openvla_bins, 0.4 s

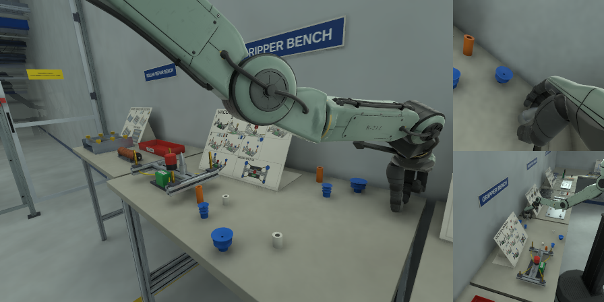R 462 134 597, 6 96 26, 70 -22 67, 45, tips 19 24 148, 31 88 150, 8 88 150, -13 49 79. Base. Camera 1193, -7 -96 -26

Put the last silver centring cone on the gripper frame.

128 129 128 128 128 128 94 128 130 128 128 125 128 128 125 128 128 128 128 128 128 128
